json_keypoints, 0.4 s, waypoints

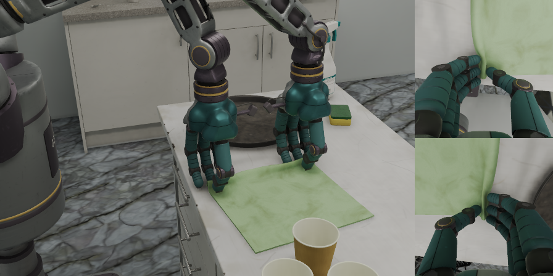R 840 -168 29, 1 -3 -100, -15 99 -4, 13, tips 0 -22 231, 37 21 235, 0 20 235, -37 19 235. L 576 -205 29, 1 -3 -100, 15 -99 3, 14, tips 0 21 231, 37 -21 234, 0 -22 234, -37 -21 234. Camera 294 -1330 783, 20 86 -48, 97 -24 -3
{"right": {"points": [838.8, -163.4, 149.3, 842.2, -183.9, 30.0, 837.3, -151.3, 28.8], "thumb": [0.0, -21.6, 231.5], "index": [36.8, 20.9, 234.7], "middle": [0.0, 19.7, 234.8], "ring": [-36.8, 18.9, 234.9]}, "left": {"points": [575.4, -200.7, 148.8, 578.7, -221.5, 29.4, 573.5, -187.6, 28.3], "thumb": [0.0, 20.9, 230.7], "index": [36.8, -21.3, 234.3], "middle": [0.0, -21.7, 234.2], "ring": [-36.8, -21.3, 234.2]}}

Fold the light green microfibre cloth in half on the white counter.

{"right": {"points": [838.8, -167.8, 146.3, 841.1, -181.7, 26.7, 838.1, -162.0, 26.0], "thumb": [0.0, -14.3, 232.4], "index": [36.9, 13.0, 234.7], "middle": [0.0, 10.9, 234.9], "ring": [-36.9, 9.5, 234.9]}, "left": {"points": [575.8, -204.2, 146.9, 578.3, -220.0, 27.3, 574.6, -195.6, 26.6], "thumb": [0.0, 16.7, 231.6], "index": [36.9, -15.0, 234.3], "middle": [0.0, -15.5, 234.3], "ring": [-36.9, -14.9, 234.2]}}
